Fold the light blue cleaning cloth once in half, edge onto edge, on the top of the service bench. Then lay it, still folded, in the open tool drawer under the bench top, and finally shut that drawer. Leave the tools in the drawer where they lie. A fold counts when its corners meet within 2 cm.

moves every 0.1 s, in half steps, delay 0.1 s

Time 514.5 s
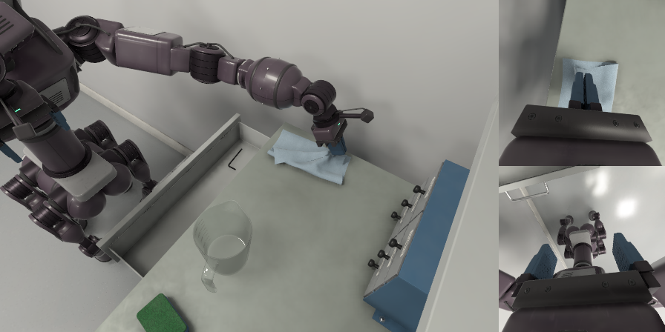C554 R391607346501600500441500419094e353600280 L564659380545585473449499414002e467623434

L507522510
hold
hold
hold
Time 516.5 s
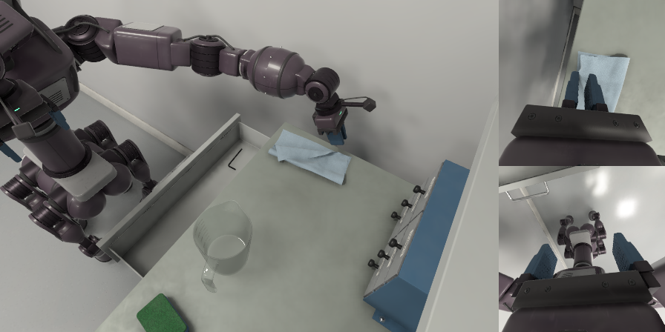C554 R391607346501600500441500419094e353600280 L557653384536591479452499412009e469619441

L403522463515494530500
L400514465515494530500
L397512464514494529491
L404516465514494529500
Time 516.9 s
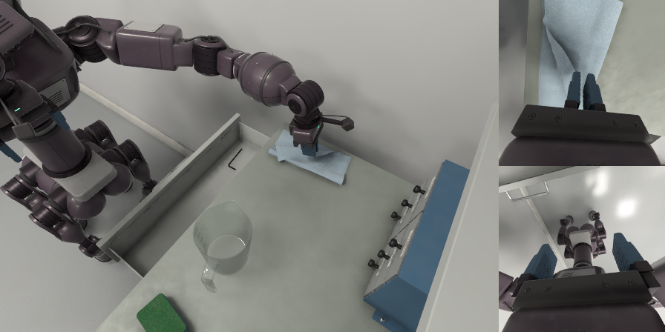C554 R391607346501600500441500419094e353600280 L536656377517598491457499410000e469622444

L414516467513494527500
L431510474509496522500
L451506482505498515500
L470506490504498509500
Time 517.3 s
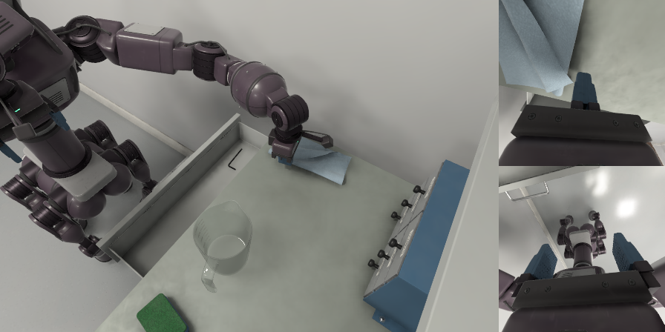C554 R391607346501600500441500419094e353600280 L520659371502600499460500408000e468624441

hold
L496502497
hold
hold
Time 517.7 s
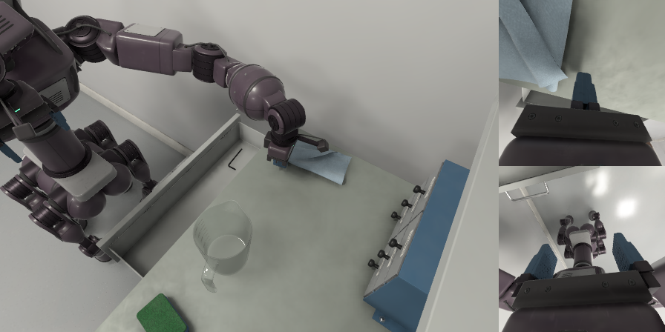C554 R391607346501600500441500419094e353600280 L520659371501600500460500408000e468625440

hold
L501522506501500502500
L502538513501502502500
L504532521
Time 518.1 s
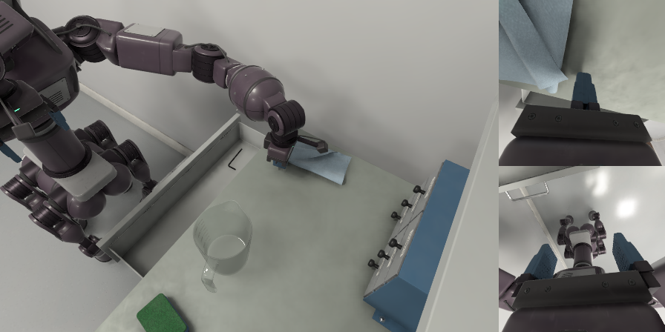C554 R391607346500600500441500419094e353600280 L520664372500600500459500409000e468627441

L505512524
L504498527
L505492524
L505492524e504490522
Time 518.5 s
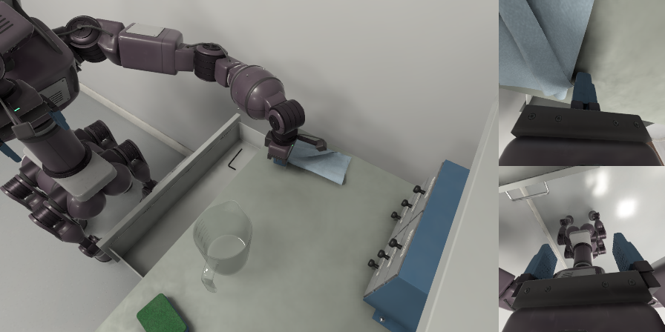C554 R391607346501600500441500419094e353600280 L521664378500600500459500409000e468627446

L506494526500498500500
L505496533500494500500
L505500538501488502500
L508504538501486502500
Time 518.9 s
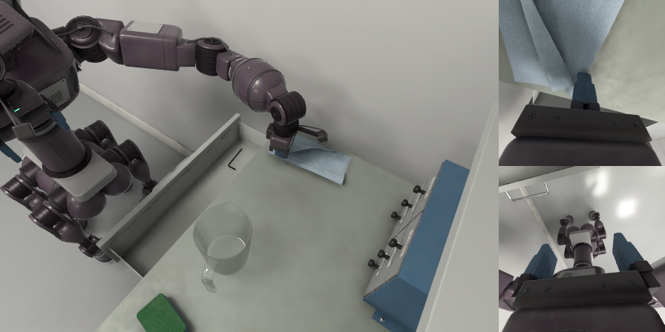C554 R391607346501600500441500419094e353600280 L522663385499600500465500406000e469627452

L508508538500486500500
L507508541500486500500
L508506543500488500500
L508504543500492500500
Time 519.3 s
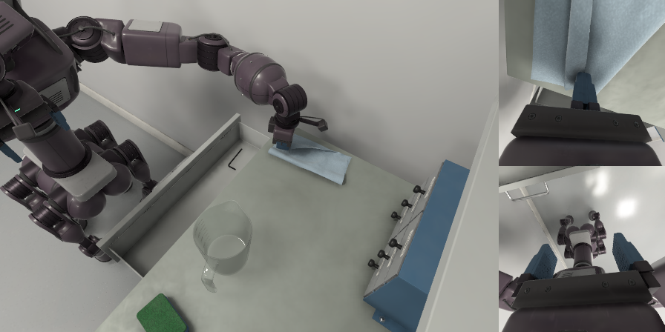C554 R391607346501600500441500419094e353600280 L524665394500600500474500403000e469627460

L508502543500494500500
L508502543
L508502543
L508500543
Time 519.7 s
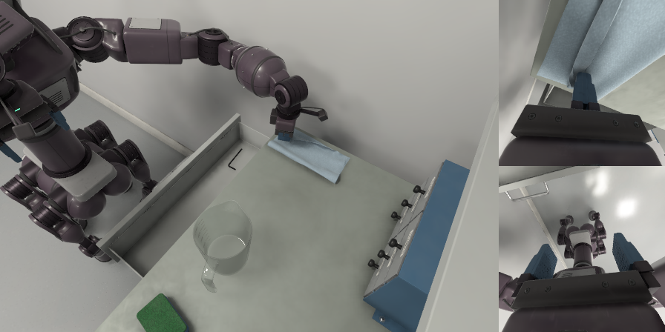C554 R391607346501600500441500419094e353600280 L526665403500600500476500403000e469627468

L508500543
L509500545
L508496543e496486533
L508476538
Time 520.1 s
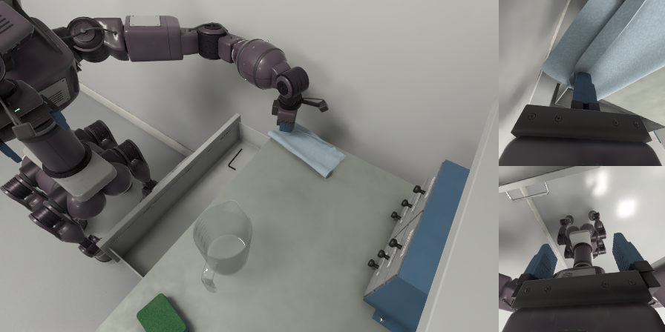C554 R391607346501600500441500419094e353600280 L527665412500600500476500403000e468626475

L507456532
L504452522
L502462513
L501482502
